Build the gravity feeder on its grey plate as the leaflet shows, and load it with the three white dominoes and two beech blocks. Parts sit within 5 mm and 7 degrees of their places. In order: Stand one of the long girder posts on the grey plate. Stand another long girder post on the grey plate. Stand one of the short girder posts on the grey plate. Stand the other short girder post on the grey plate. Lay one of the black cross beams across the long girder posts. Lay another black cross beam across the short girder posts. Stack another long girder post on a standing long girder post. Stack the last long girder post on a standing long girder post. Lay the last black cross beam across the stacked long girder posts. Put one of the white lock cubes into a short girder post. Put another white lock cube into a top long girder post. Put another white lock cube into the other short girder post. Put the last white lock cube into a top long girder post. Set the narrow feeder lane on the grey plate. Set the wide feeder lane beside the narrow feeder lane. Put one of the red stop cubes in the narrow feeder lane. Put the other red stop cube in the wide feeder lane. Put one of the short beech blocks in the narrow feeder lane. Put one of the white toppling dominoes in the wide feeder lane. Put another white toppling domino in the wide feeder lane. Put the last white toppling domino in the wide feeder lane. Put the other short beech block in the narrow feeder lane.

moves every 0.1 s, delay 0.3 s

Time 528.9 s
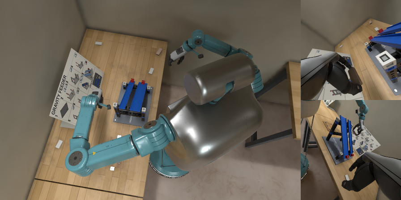C569 R547772416500600500404500473022t515522625i515573625m506543574e636741409 L439780358500600492505492400038t515490625i515420626m506455562e440710266

L520499536493506500500
L525502530490504501500
L527504527489502501500
L528506526489501501500
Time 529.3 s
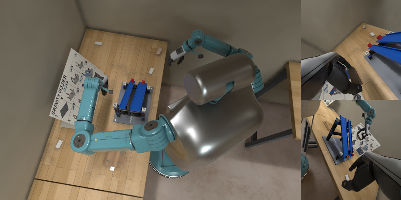C569 R547772416500600500404500473022t515522625i515573625m506543574e636741408 L445777376499599484490484402038t515490625i515420626m506455562e439721286

L528507525488501501500
L529506525488502501500e514501548
L530505526488502501500
L530505526488501501500
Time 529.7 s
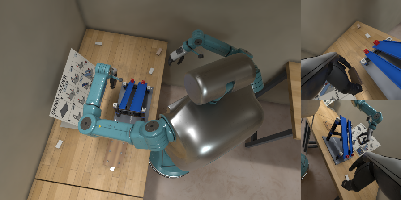C569 R547772416500600500404500473022t515522625i515573625m506543574e636741408 L457779386497595469488468406038t515490625i515420626m506455562e443726306

L530506525489501501500
L527507518491501501500
L521509508494501501500
L517511497497501500500
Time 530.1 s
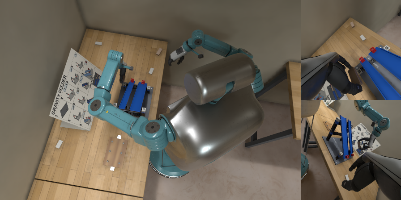C569 R547772416500600500404500473022t515522625i515573625m506543574e636741408 L470781396494588452487452413038t515490625i515420626m506455562e451726326

L514513490
L510513489500500500500
L504510491
L500509493
